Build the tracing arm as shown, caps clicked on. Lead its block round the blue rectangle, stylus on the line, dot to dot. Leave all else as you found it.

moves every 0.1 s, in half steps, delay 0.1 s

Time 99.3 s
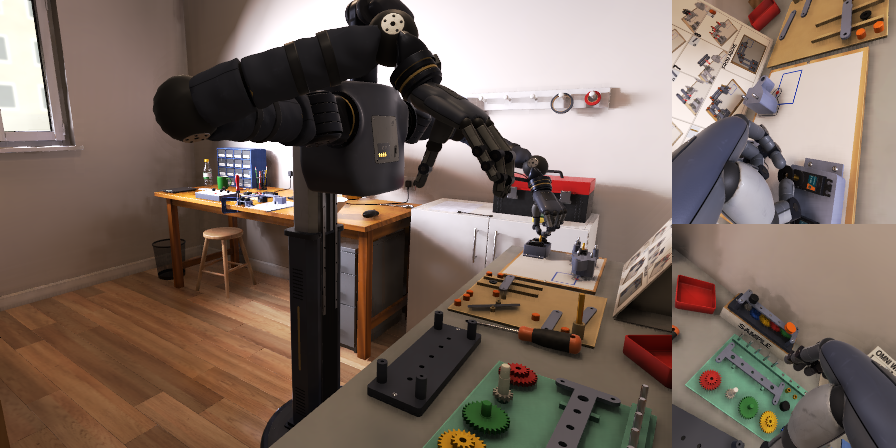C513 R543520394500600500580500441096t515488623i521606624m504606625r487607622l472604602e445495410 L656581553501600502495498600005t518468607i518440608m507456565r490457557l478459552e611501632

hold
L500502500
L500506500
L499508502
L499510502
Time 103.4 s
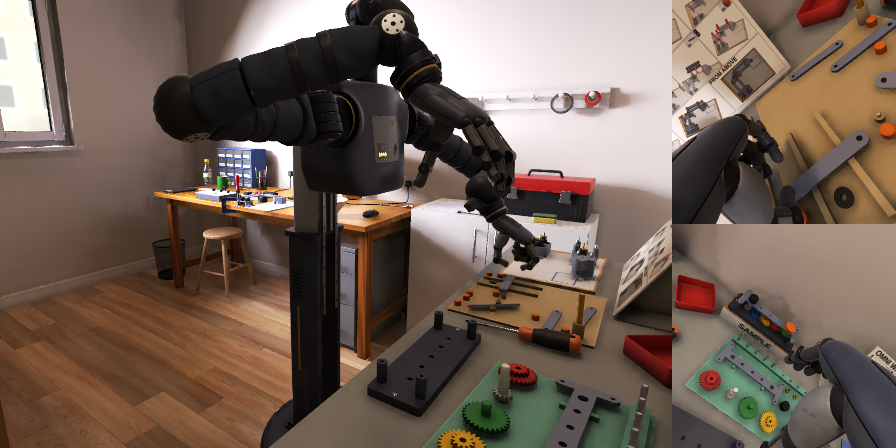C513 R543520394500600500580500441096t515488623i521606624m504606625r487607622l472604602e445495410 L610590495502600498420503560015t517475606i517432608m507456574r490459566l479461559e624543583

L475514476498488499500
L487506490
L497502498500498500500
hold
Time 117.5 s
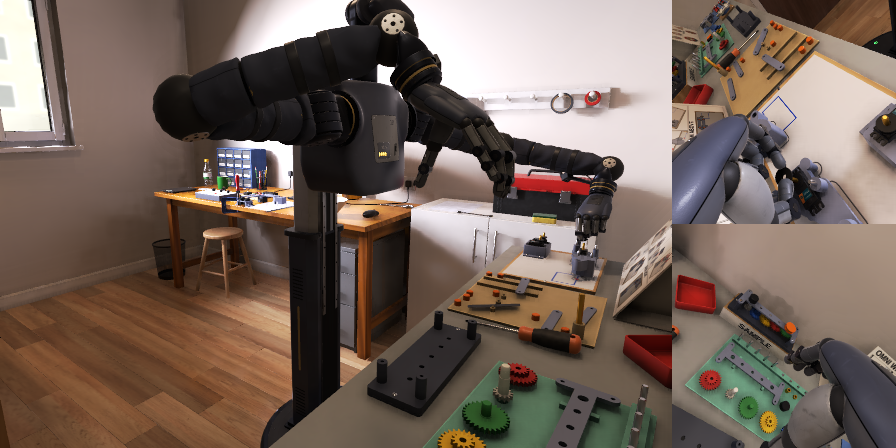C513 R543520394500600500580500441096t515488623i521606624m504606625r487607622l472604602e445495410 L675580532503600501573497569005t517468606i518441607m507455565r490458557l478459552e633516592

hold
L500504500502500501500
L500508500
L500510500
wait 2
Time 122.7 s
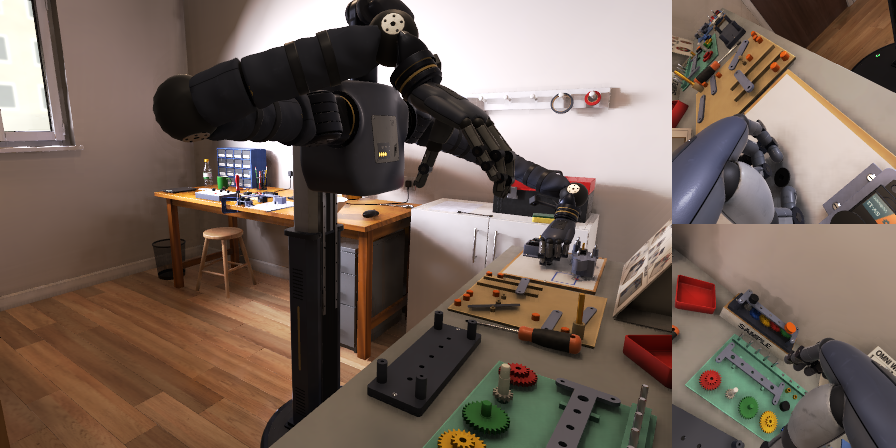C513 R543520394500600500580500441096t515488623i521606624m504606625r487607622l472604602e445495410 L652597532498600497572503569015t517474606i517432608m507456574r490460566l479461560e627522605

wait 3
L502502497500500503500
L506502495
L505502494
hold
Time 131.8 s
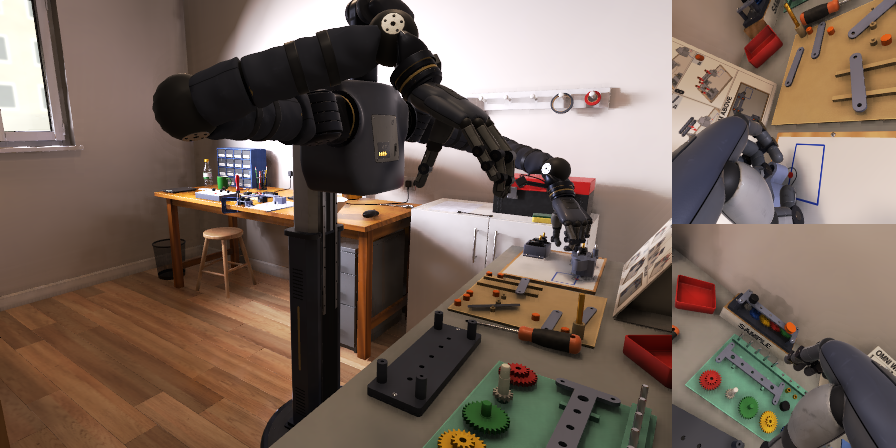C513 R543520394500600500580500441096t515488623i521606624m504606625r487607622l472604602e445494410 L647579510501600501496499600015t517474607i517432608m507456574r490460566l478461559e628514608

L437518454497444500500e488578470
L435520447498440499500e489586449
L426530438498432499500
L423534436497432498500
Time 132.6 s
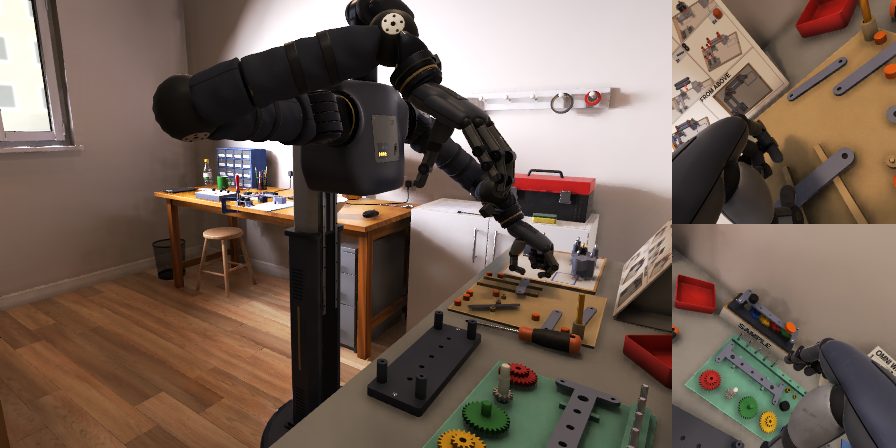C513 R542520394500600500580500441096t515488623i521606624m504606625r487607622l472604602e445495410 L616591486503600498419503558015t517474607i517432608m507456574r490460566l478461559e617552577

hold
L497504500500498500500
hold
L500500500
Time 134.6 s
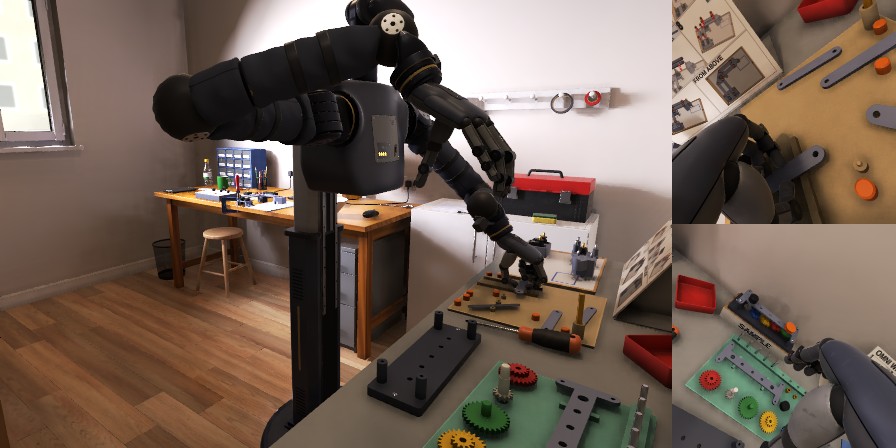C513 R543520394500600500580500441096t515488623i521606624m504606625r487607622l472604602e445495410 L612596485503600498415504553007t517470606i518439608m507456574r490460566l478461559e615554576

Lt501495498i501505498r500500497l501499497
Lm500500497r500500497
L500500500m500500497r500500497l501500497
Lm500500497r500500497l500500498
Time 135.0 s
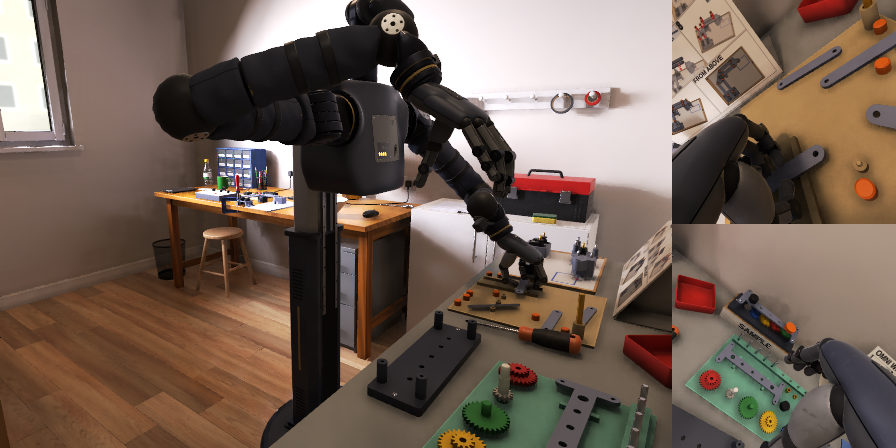C513 R542520394500600500580500441096t515488623i521606624m504606625r487607622l472604602e445495410 L612596485503600498415504553006t518469606i518439608m507456570r490460562l479460556e615554576

Lm500500497r500500497l500500498
Lm500500497r500500497l500500498
L500500500
L500490500i501506498m500500497r499499498l500499498e508492496
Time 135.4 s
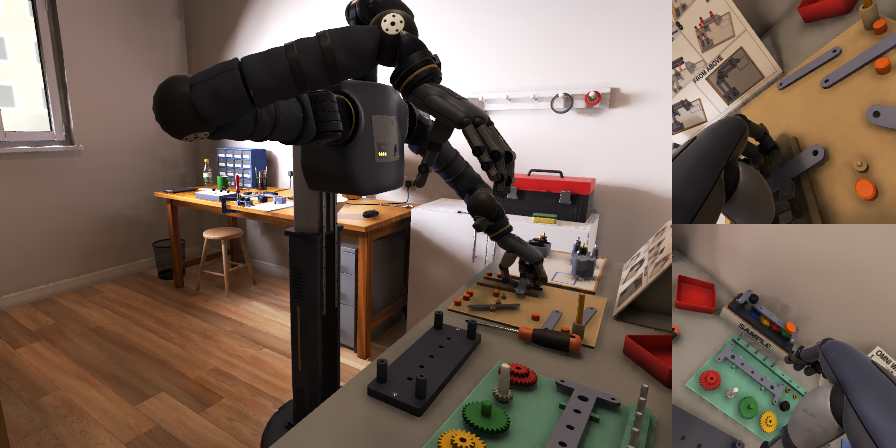C513 R543520394500600500580500441096t515488623i521606624m504606625r487607622l472604602e445495410 L612596485503600498415504553006t518468606i518439608m507456566r491460559l479460554e615554576

L503476502500502500500
L515464514500510500500
L526458528500522500500m500499498r500499499l500499499
L547456554502540501500
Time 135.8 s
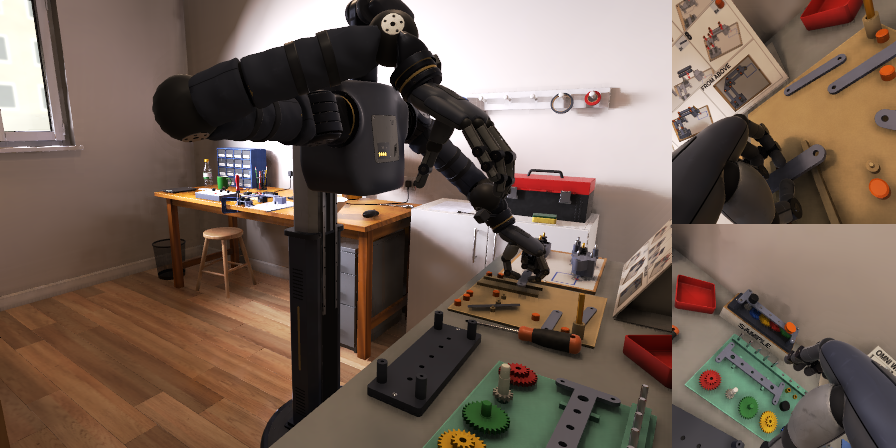C513 R542520393500600500580500441096t515488623i521606624m504606625r487607622l472604602e445495410 L615590487503600498418504558006t518468606i518439608m507456564r490459557l479459552e617551578

L566456576502556501500
L571458585500564500500r500498499
L569460581499566502500e507378622
L564466572499558502500e499388590
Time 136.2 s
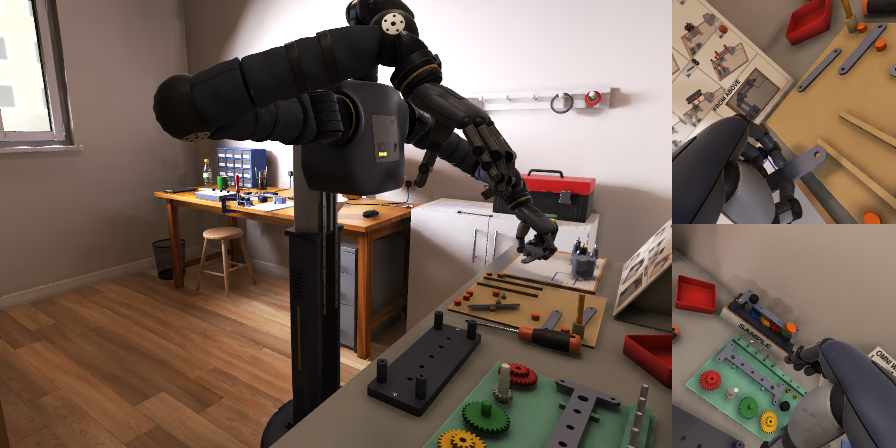C513 R543520394500600500581500441096t515488623i521606624m504606625r487607622l472604602e445495410 L628582504503600499450503586006t518468606i518439608m507455563r490458556l478458551e623533602

L558472565499550502500
L554478564499546502500
L552482563499546502500
L552486563500546500500
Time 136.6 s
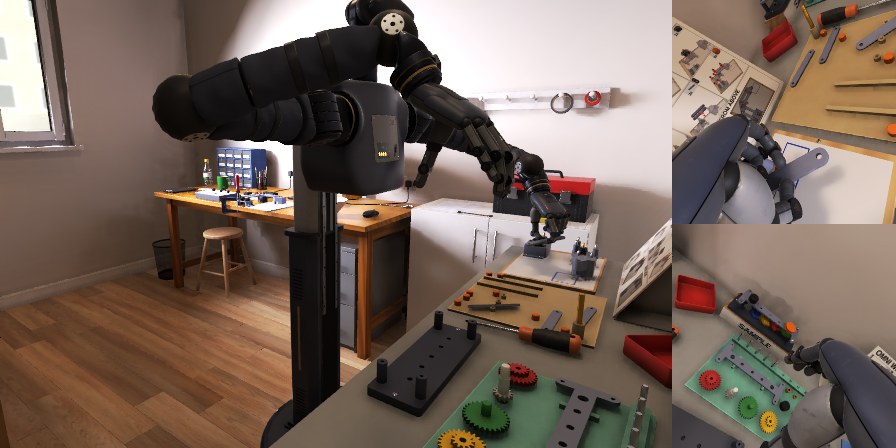C513 R542520394500600500580500441096t515488623i521606624m504606625r487607622l472604602e445495410 L642575520501600497490503599006t518468606i518439608m507455563r490457556l478458551e621511620

L551488562500548500500
L556492568500554500500
L564492574499562502500
L561494575499562502500
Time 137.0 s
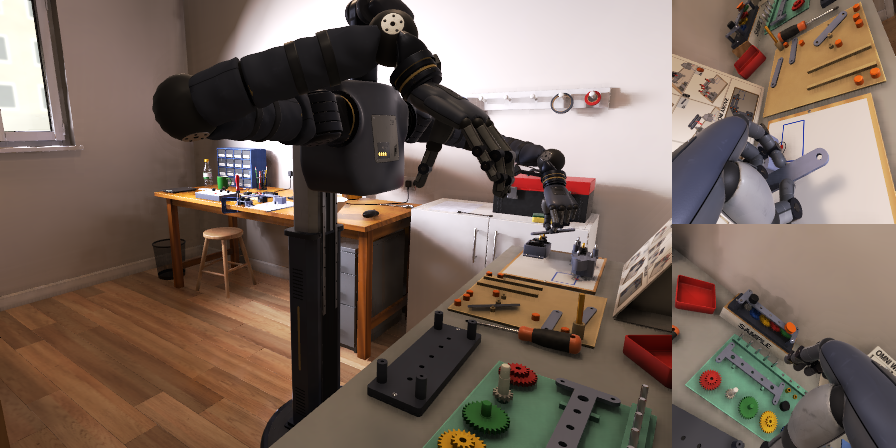C513 R542520394500600500580500441096t515488623i521606624m504606625r487607622l472604602e445495410 L655573535500600497530503595006t518468606i518439608m507455563r490457556l478458551e620510621

L555496570499556502500
L540508553502542501500
L523522533503528500500
L509526515503516500500
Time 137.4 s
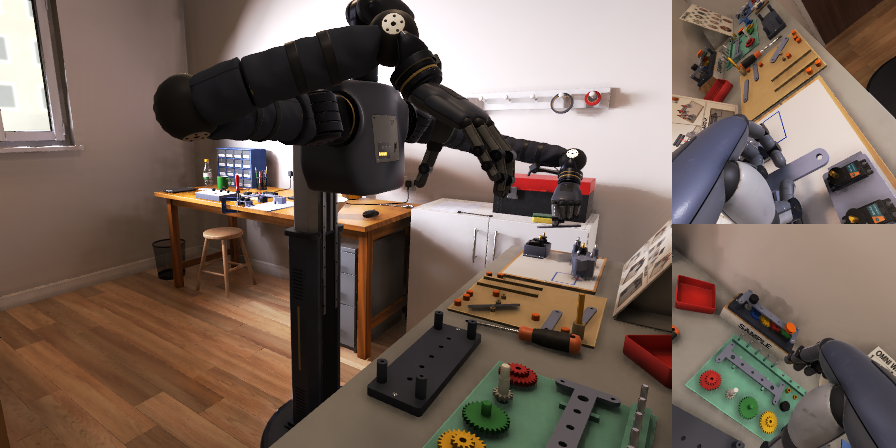C513 R543520394500600500580500441096t515488623i521606624m504606625r487607622l472604602e445495410 L664574547498600496559504581006t518468606i518439608m507455563r490457556l478458551e623513616

L502524504
L500516500
hold
hold
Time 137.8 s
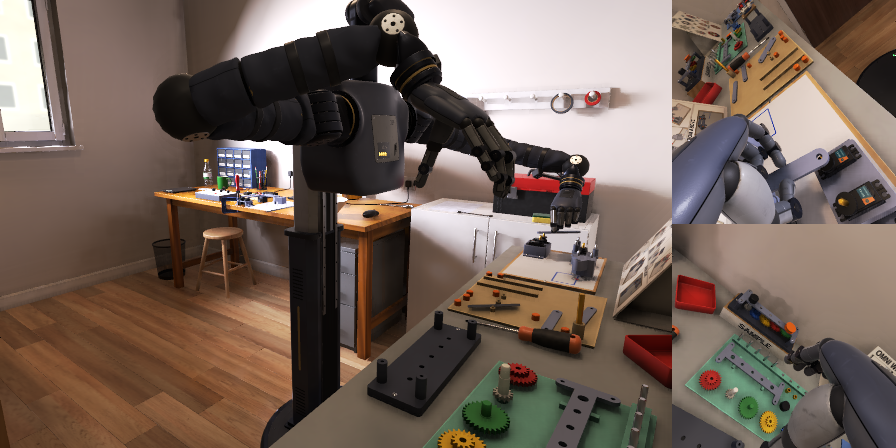C513 R543520394500600500580500441096t515488623i521606624m504606625r487607622l472604602e445495410 L664578548498600497561504579006t518468606i518439608m507455563r490457556l478458551e624515615

hold
L500502497508500506500
L500506493513500513500
L502508491515500517500
L503506492513500515500
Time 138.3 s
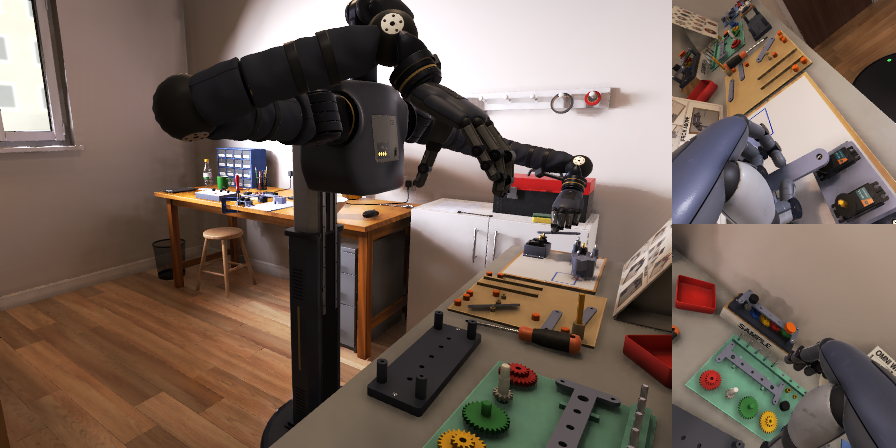C513 R542520394500600500580500441096t515488623i521606624m504606625r487607622l472604602e445495410 L664579547493600502561503579006t518468606i518439608m507455563r490457556l478458551e625516611

L501502496508498509500
hold
L499500502
Lt499497499i501506497
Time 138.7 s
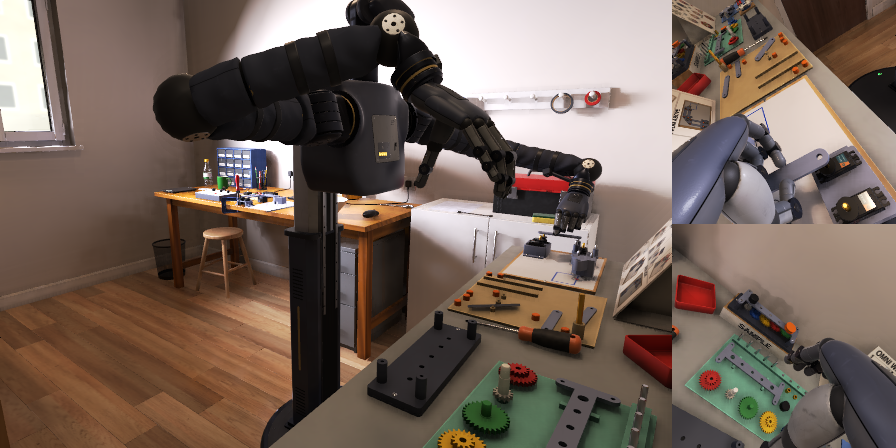C513 R543520394500600500580500441096t515488623i521606624m504606625r487607622l472604602e445495410 L664579547486599508560502580006t518468606i518439608m507455563r490457556l478458551e627518607

hold
hold
L500504500499502502500
L499510502
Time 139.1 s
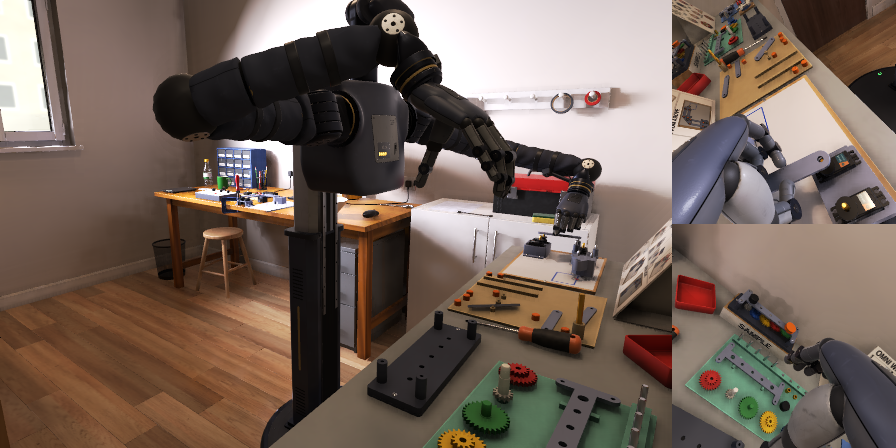C513 R543520394500600500580500441096t515488623i521606624m504606625r487607622l472604602e445495410 L664579547486599508560502580007t518469607i518440608m507455563r490457556l478458551e627518607

L499514502
L499514502
L499512502e500498500
Le499498502
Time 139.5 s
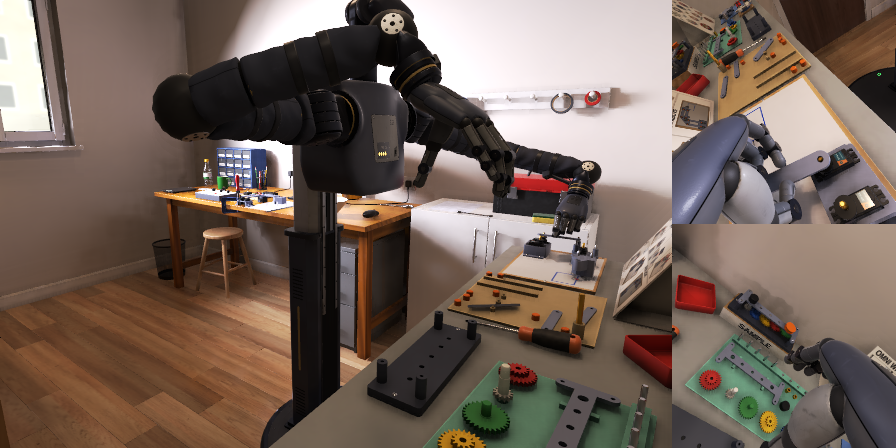C513 R542520394500600500580500441096t515488623i521606624m504606625r487607622l472604602e445494410 L664581547486599507560503580007t518469607i519440607m507455563r490457556l478458551e628518606

hold
Lt501495497
hold
L500502500506500495500
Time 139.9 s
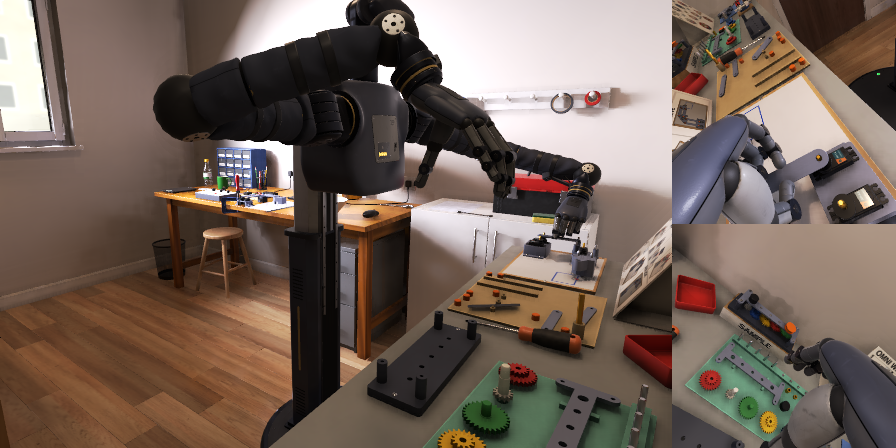C513 R543520394500600500580500441096t515488623i521606624m504606625r487607622l472604602e445495410 L664582547485599507560503580006t517469607i519442606m507455563r490457556l478458551e628518606

L500502500515500491500
L499502502517500491500
L499502502519500489500
L499502502519500489500
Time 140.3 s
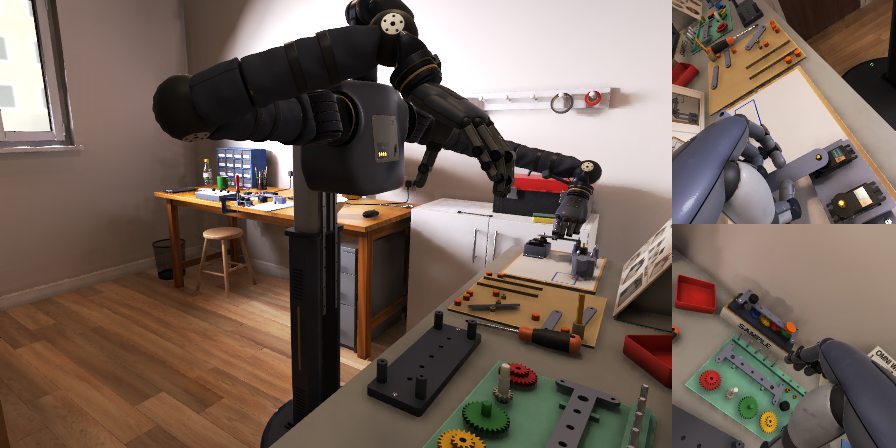C513 R542520394500600500580500441096t515488623i521606624m504606625r487607622l472604602e445495410 L664582547490598516560493579005t517468607i519441606m507455563r490457556l478458551e628517606

L500502503519500489500
L499502502519502489500
L499502502517502491500
L498502499517500491500i500503500
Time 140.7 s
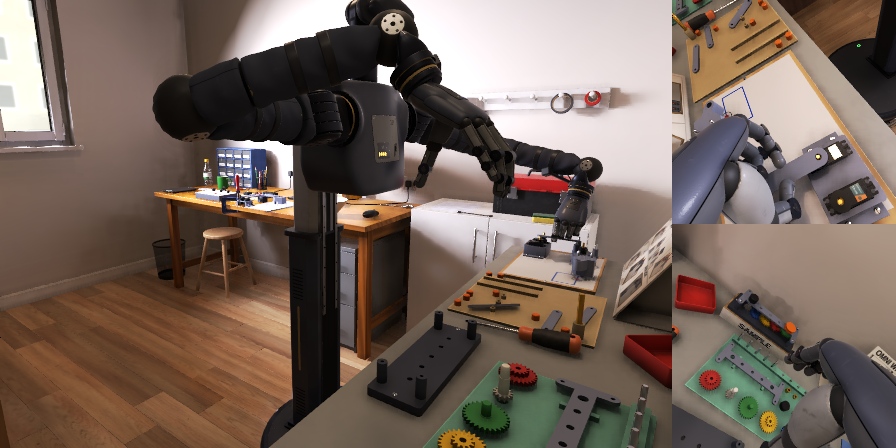C513 R543520394500600500580500441096t515488623i521606624m504606625r487607622l472604602e445495410 L664583548500595532559475576005t518468607i519441606m507455563r490457556l478458551e629516604

L498500499517500491500
L497498498512500494500
L496500495
L498504496504500505500
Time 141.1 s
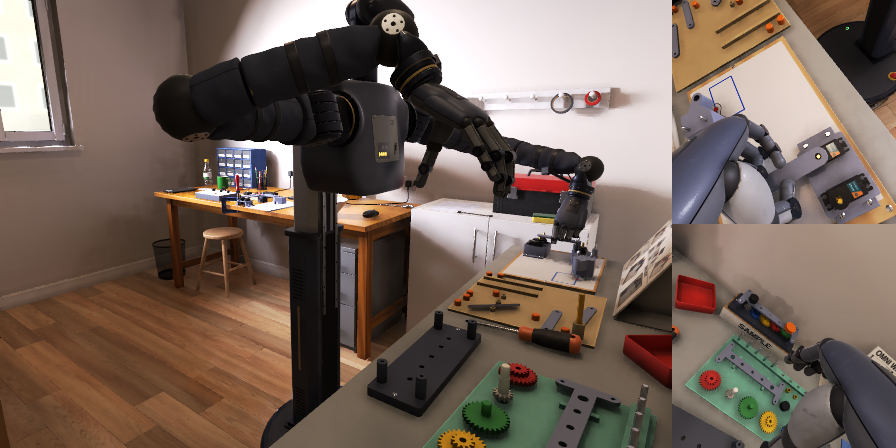C513 R543520394500600500580500441096t515488623i521606624m504606625r487607622l472604602e445495410 L664583548504591542558464573005t518468607i518441607m507455563r490457556l478458551e630516602

L500506497505500509500
hold
hold
hold
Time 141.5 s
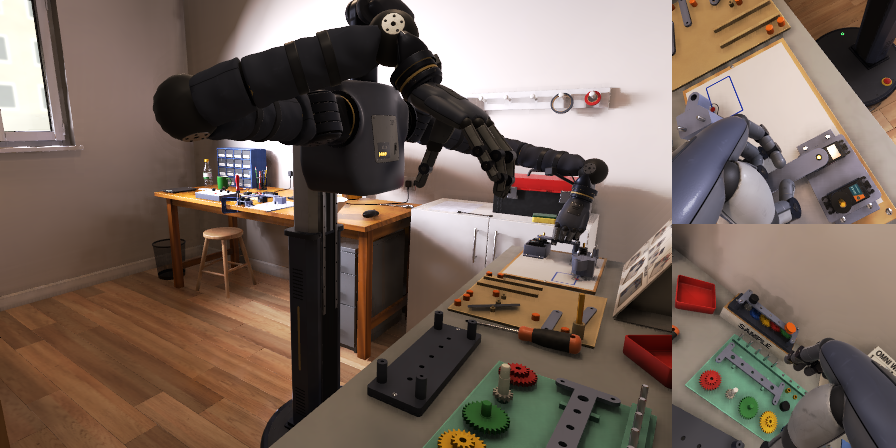C513 R543520394500600500580500441096t515488623i521606624m504606625r487607622l472604602e445495410 L664583547501590544559464572005t518468607i518441608m507455563r490457556l478458551e631517600

hold
L499502502496500499500
L500506503487498497500e495492519
L502506501487498497500
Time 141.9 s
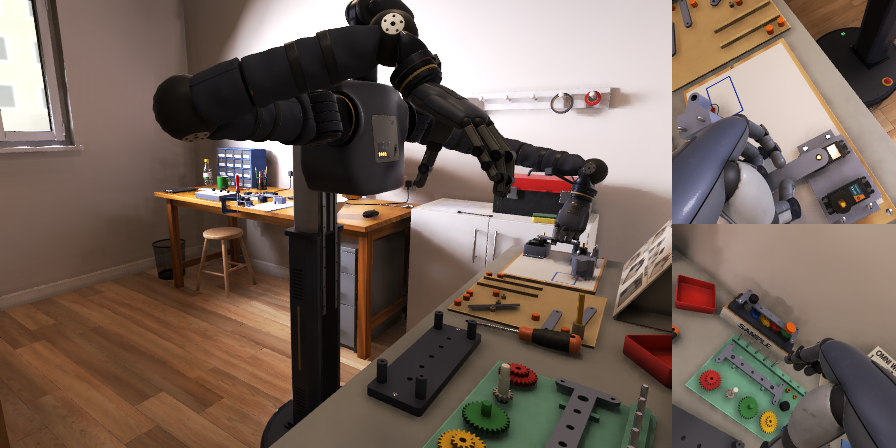C513 R543520394500600500580500441096t515488623i521606624m504606625r487607622l472604602e445495410 L664584547501591542559466573005t518468607i518441608m507455563r490457556l478458551e630516602

hold
L500500500497500500500
hold
hold
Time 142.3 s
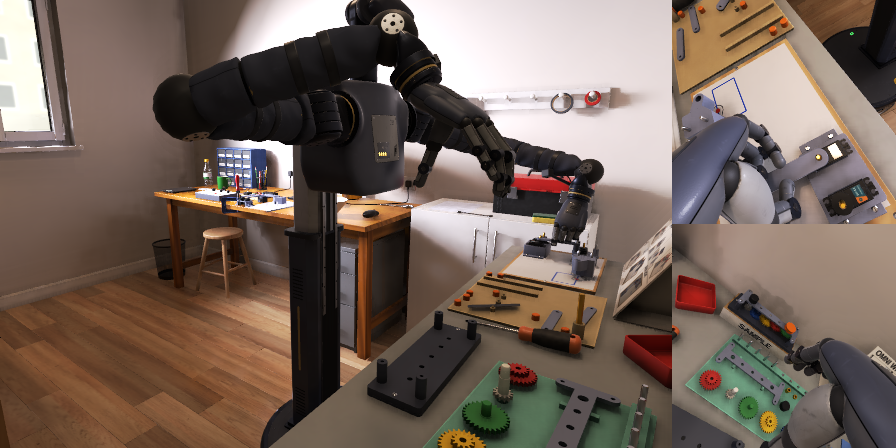C513 R543520394500600500580500441096t515488623i521606624m504606625r487607622l472604602e445495410 L664584547501593537558469575005t518468607i518441608m507455563r490457556l478458551e630516603

Lt500497498i500502499
Lt499500500i500501500
Lt500502500i500499500
Lt500503500i500497500
Lt500505501i499496500
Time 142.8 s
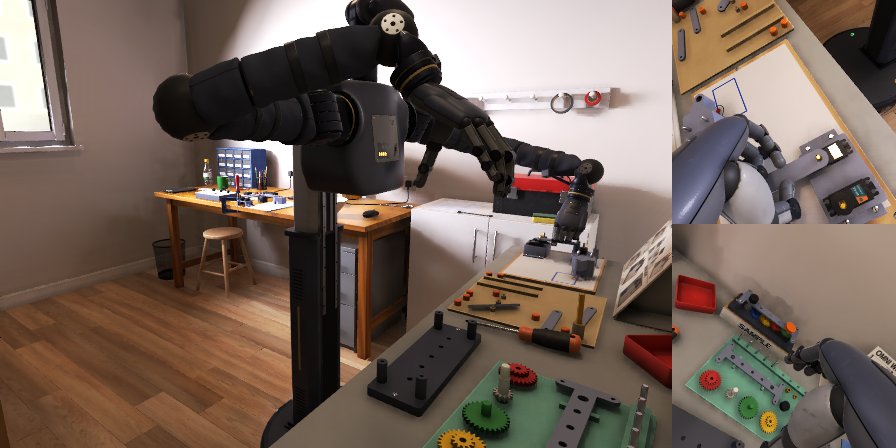C513 R543520394500600500580500441096t515488623i521606624m504606625r487607622l472604602e445495410 L664584547501593537558469575007t517469607i518440608m507455563r490457556l478458551e630516603

Lt500505500i499493500m500501503r500501502l500501501
Lm500501507r500503503l500502504
Lt500501499m500501509r500502506l500501503
Ll501502504
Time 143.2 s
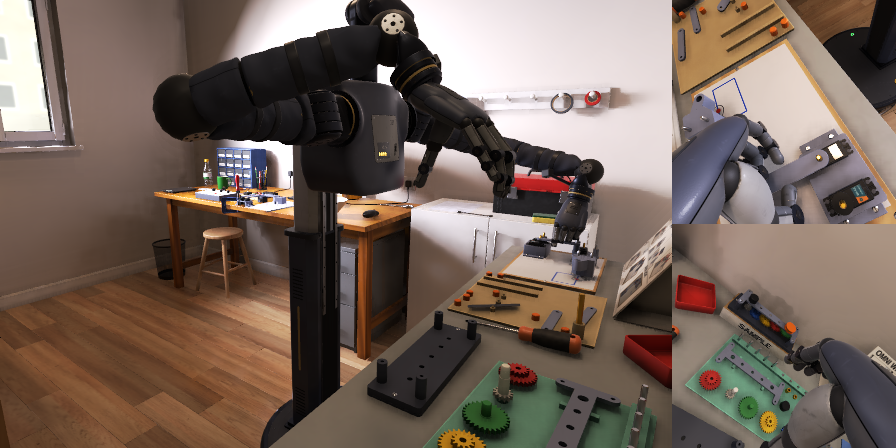C513 R543520394500600500580500441096t515488623i521606624m504606625r487607622l472604602e445495410 L664584547501593537558469575014t518474607i517434608m507456565r490459558l478459553e630516603

Lm499500505r500500503l501501504
L500496500r500500502l501501504
L501488498r500500502
L499478492498496499500m500500501r500500502
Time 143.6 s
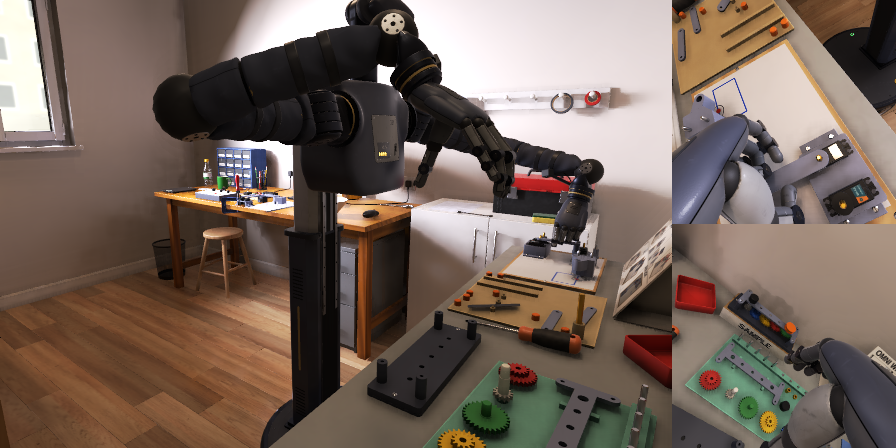C513 R543520394500600500580500441096t515488623i521606624m504606625r487607622l472604602e445495410 L664584547501593537558469575015t518474607i517432608m506457573r490460563l479461558e630515603

L493470480497490500500r500500502l500500501
L484470455494480501500r500500502
L473480424490466500500
L466490400488458499500
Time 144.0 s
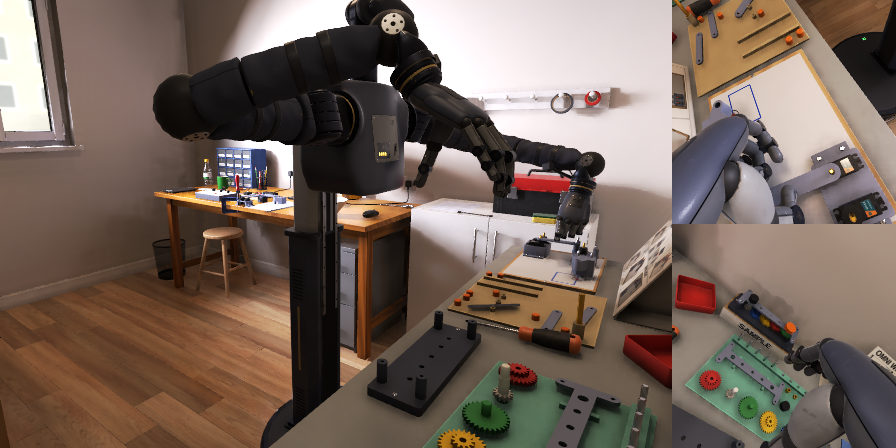C513 R543520394500600500580500441096t515488623i521606624m504606625r487607622l472604602e445495410 L662579542498594535552471581015t518474607i517432608m506457574r490460565l479461559e630515603

L459494390487454497500
L454494386485452496500e506508479
L454494386486452495500e507506475
L458496384486452495500
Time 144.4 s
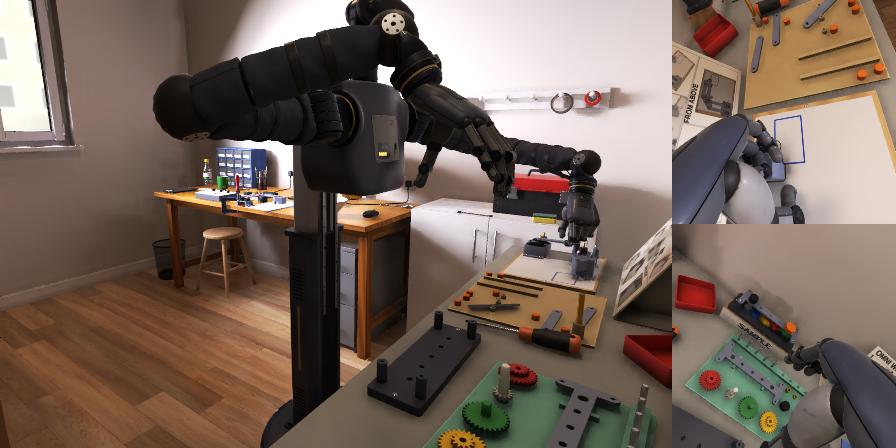C513 R543520394500600500580500441096t515488623i521606624m504606625r487607622l472604602e445495410 L654577518490597524521479596015t518474607i517432608m506457574r490460566l479461559e631517599

L461502384488450493500
L462510382487450490500
L460514381489452489500
L458518384490452490500
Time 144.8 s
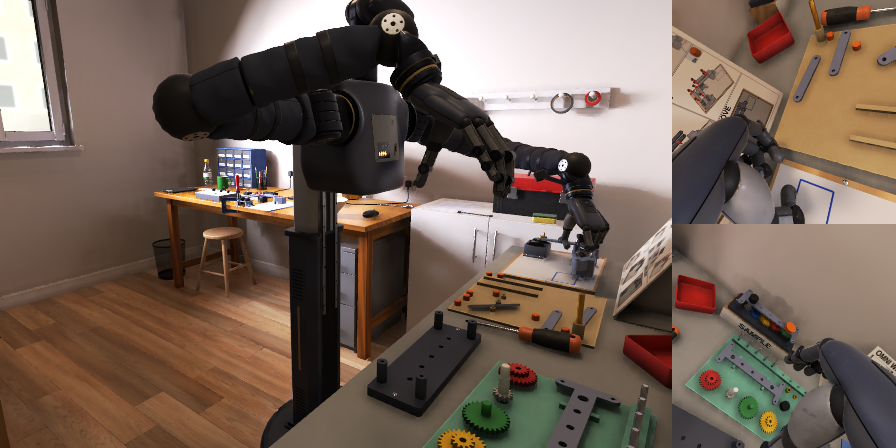C513 R543520394500600500580500441096t515488623i521606624m504606625r487607622l472604602e445494410 L645577492489599511483487598015t518474607i517432608m506457574r490460566l479461559e633521588

L454518389491452488500
L456522390493452487500
L461524390494454485500e475540382
L469532403495458486500e466536390
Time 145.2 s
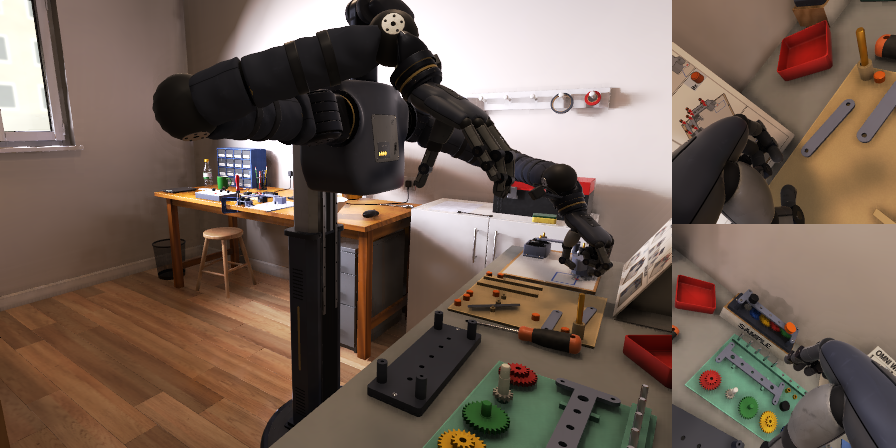C513 R543520394500600500580500441096t515488623i521606624m504606625r487607622l472604602e445495410 L635582463495600501445497583015t518474607i517432608m506457574r490460566l479461559e630531560

L479542426496468489500e463534414
L487548455496480492500e469528446
L496544482499490494500
L500530497
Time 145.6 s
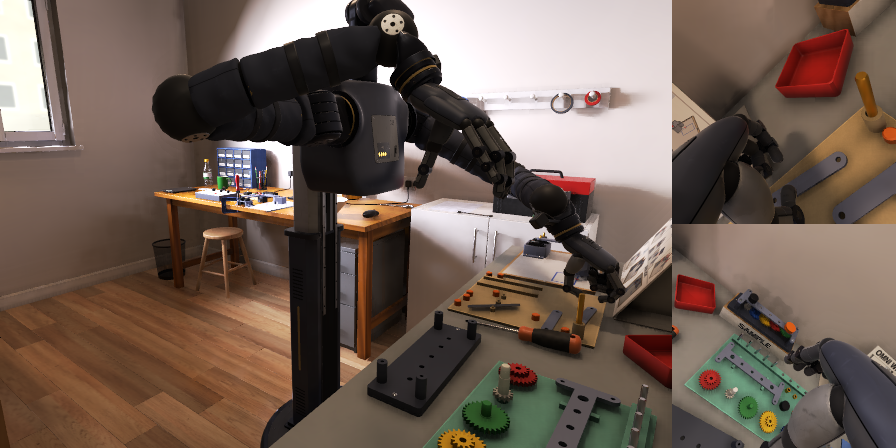C513 R542520393500600500580500441096t515488623i521606624m504606625r487607622l472604602e445495410 L631589449501600498430503571015t518474607i517432608m506457574r490460566l479461559e625536548

L502514501
hold
hold
hold
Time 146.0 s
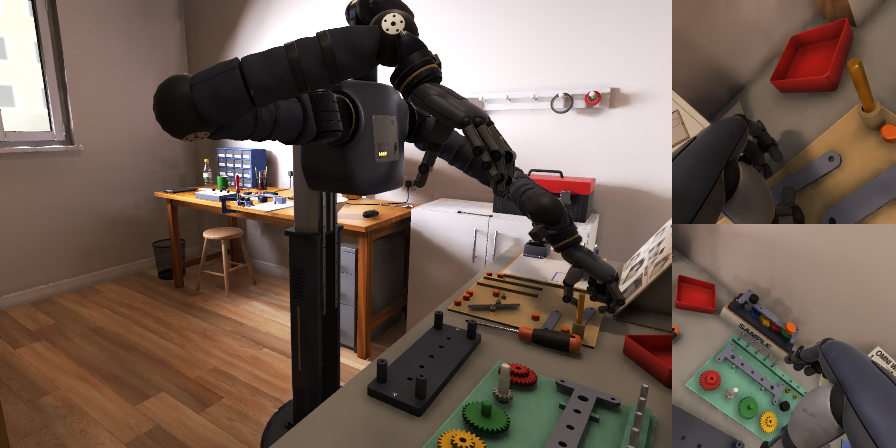C513 R543520394500600500580500441096t515488623i521606624m504606625r487607622l472604602e445494410 L631593448502600498429503570015t518474607i517432608m506457574r490460566l479461559e623538547

L498514503
L497526508
L498524506
L500514503
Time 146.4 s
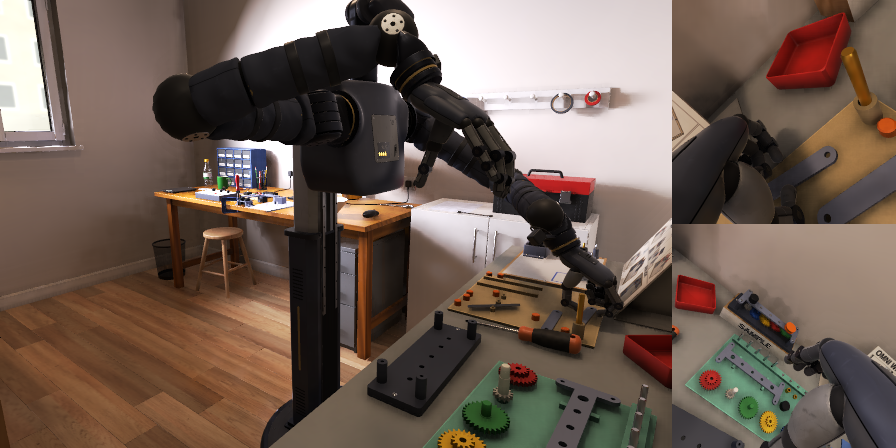C513 R543520394500600500580500441096t515488623i521606624m504606625r487607622l472604602e445495410 L630597449502600498429503570015t518474607i517432608m506457574r490460566l479461559e622540547

L500506500
hold
L500502500
hold
Lt500496500i500504500
Lt500495500i500505500
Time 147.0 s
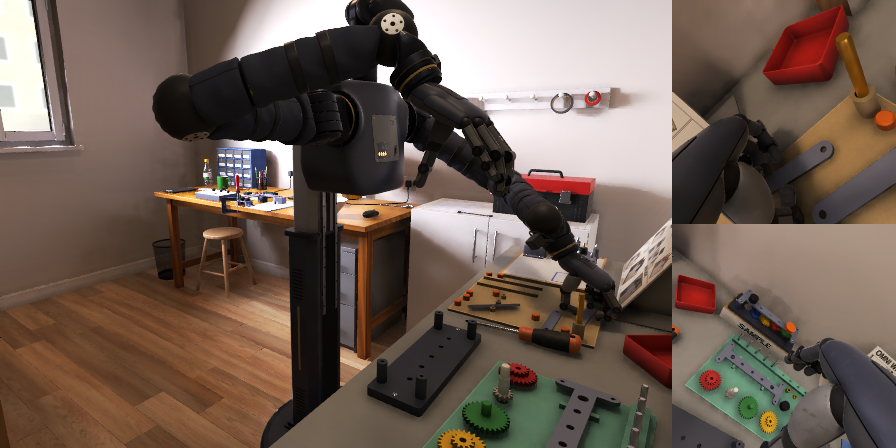C513 R542520394500600500580500441096t515488623i521606624m504606625r487607622l472604602e445494410 L630598449502600498429503570015t517474607i517432608m506457574r490460566l479461559e622540547

hold
Li500505500
Li500505500
Lt500499500i500505500
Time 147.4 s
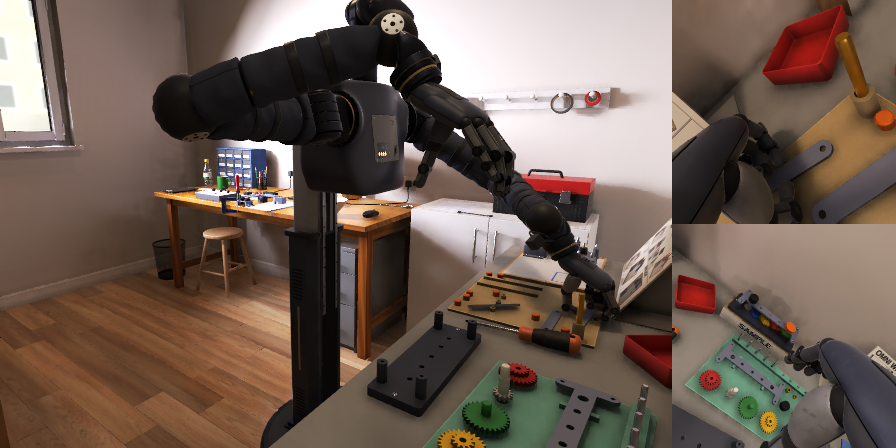C513 R542520394500600500580500441096t515488623i521606624m504606625r487607622l472604602e445494410 L630598449502600498429503570008t517469606i518437608m506457574r490460566l479461559e622540547

L500502500t500502499i500501499
Lt500499498i500502498m500500499r500500499l500499499
Lt501498498i501502498m500500497r500500497l501500497
Lt501496499i501503499
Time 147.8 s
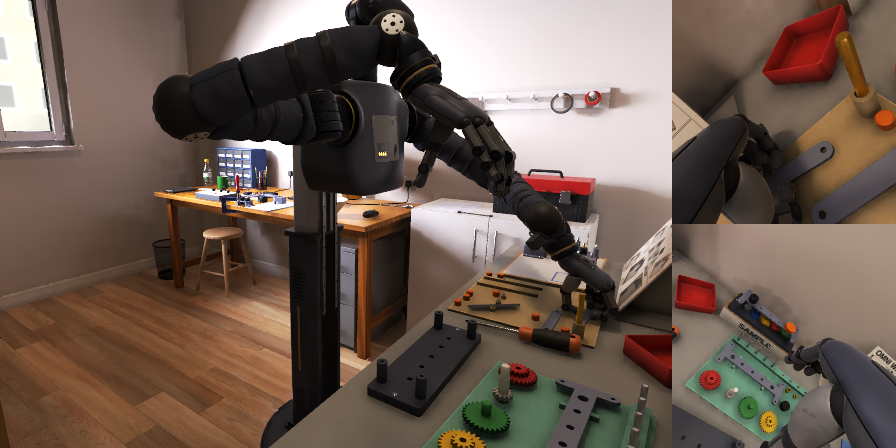C513 R543520394500600500580500441096t515488623i521606624m504606625r487607622l472604602e445495410 L630598449502600498429503570007t517470605i518439607m506457573r490460565l479461558e622540547

L500502500i501504499m500500497r500500497l501500497
Lt500497499m500500497r500500497l500500497
Li500505498m500500497
Lm500500497r500500497l500499498
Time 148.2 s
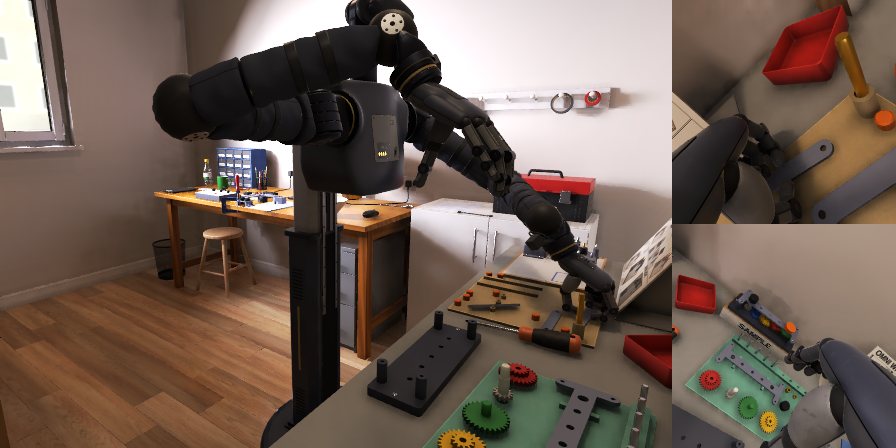C513 R542520394500600500580500441096t515488623i521606624m504606625r487607622l472604602e445494410 L630598449503600498429503570006t518468606i518439608m506457569r490460561l479461555e622540547

Lm500500497r500500497l501499498
L502500501
L502492501m500500497r500499498l500499498
L502478501
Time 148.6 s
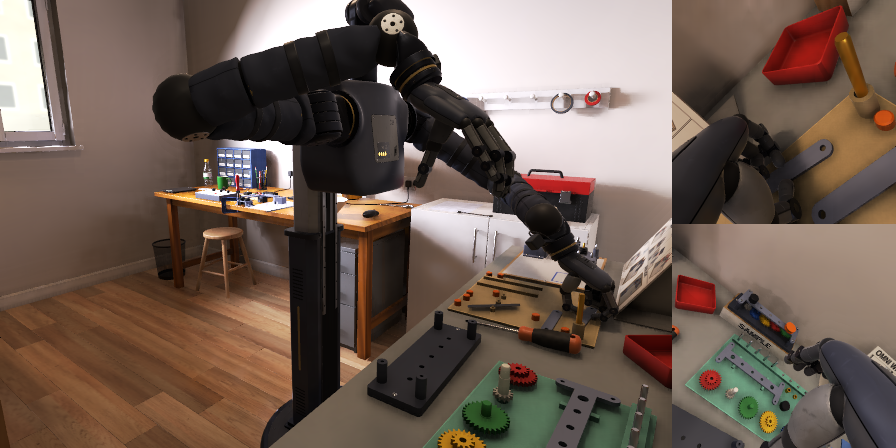C513 R542520394500600500580500441096t515488623i521606624m504606625r487607622l472604602e445494410 L630598449502600498429503570006t518468606i518439608m506457566r491460558l479460553e622540547

L502456504
L507440513500504500500m500499498r499499499l500499499
L522440550500520500500
L536448588500536500500e547456609
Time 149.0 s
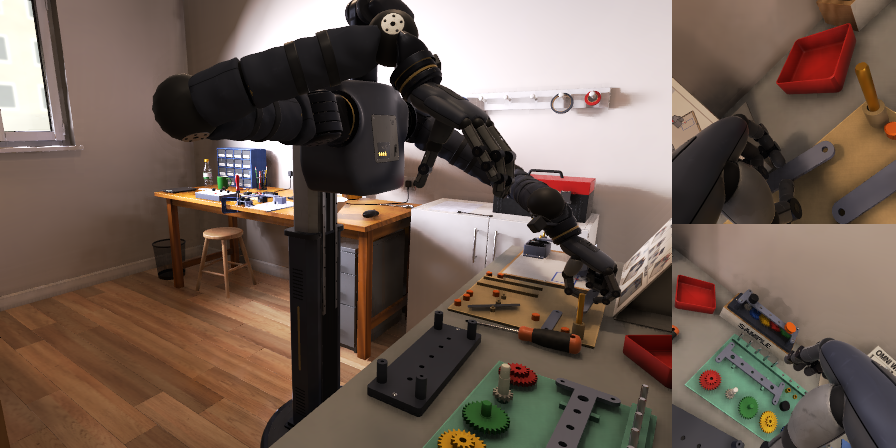C513 R542520393500600500580500441096t515488623i521606624m504606625r487607622l472604602e445494410 L632587454503600498434503575006t518468606i518439608m506456563r490458557l478458551e627535554

L546456611500542500500r500499499e543446631
L548464618499546502500
L547470617500548503500
L545474613502548501500
